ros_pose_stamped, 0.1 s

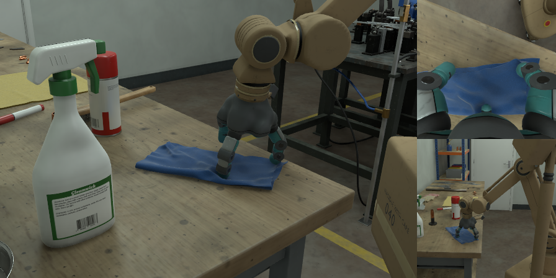R 524 108 926, 9 -14 -99, -56 81 -17, 111, tips 0 -66 120, 55 32 120, -59 34 120. Camera 529 867 1273, 7 -92 -39, -100 -9 2
pose: {position: {x: 0.5243, y: 0.1080, z: 0.9259}, orientation: {x: -0.295, y: 0.952, z: -0.082, w: 0.021}}
gripper: {position: 0.1110}
thumb: {thumb_x: 0.0000, thumb_y: -0.0655, thumb_z: 0.1198}
index: {index_x: 0.0552, index_y: 0.0319, index_z: 0.1199}
middle: {middle_x: -0.0592, middle_y: 0.0342, middle_z: 0.1196}

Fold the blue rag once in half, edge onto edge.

pose: {position: {x: 0.5214, y: 0.1009, z: 0.9235}, orientation: {x: -0.295, y: 0.951, z: -0.088, w: 0.018}}
gripper: {position: 0.1326}
thumb: {thumb_x: 0.0000, thumb_y: -0.0775, thumb_z: 0.1188}
index: {index_x: 0.0702, index_y: 0.0409, index_z: 0.1179}
middle: {middle_x: -0.0792, middle_y: 0.0452, middle_z: 0.1126}
